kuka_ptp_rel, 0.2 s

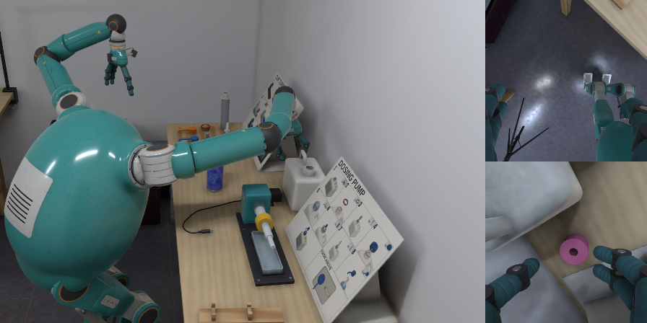R joints 119 55 -75 65 84 -94 -80, 678 -246 106, 15 -17 -98, -42 88 -21, 59, tips 0 -38 145, 12 38 146, -12 38 147. L joints 149 109 -79 120 -54 115 -40, 334 348 274, 0 0 -100, 0 -100 0, 126, tips 0 75 145, 12 -74 147, -12 -74 147. Torso joints 358. Base. Camera -649 -1258 938, 64 61 -46, 71 -70 6

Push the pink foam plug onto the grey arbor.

R: PTP_REL {A1 -0.31, A2 -0.11, A3 -2.28, A4 -2.69, A5 1.24, A6 4.39, A7 -1.18}
R: GRIP(59.1)
L: PTP_REL {A1 0.39, A2 -0.12, A3 0.32, A4 -0.29, A5 0.24, A6 0.47, A7 0.17}
SET_torso({t1 -2.5})
